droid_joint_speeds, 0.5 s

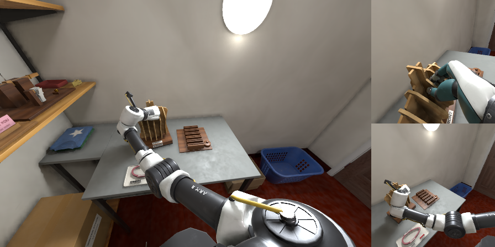R joints 56 -12 47 -62 -72 125, 736 -231 278, 75 -14 -65, -13 -99 7, 1, tips 15 39 125, 23 56 126, 4 56 125, -12 53 121, -27 51 109. Torso joints 361. Base. Head -33 36. Camera 81 -50 696, 66 -44 -61, -54 -84 2

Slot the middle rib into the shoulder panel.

[0.00, 0.01, -0.03, 0.00, 0.02, 0.02, 0.99, 0.001, -0.038, 0.014, 0.005, 0.026, 0.010, 0.000, 0.005, 0.002, 0.001, 0.004, 0.001, -0.001, 0.004, 0.001, 0.000, 0.000, 0.000, 0.000, 0.00, 0.00]
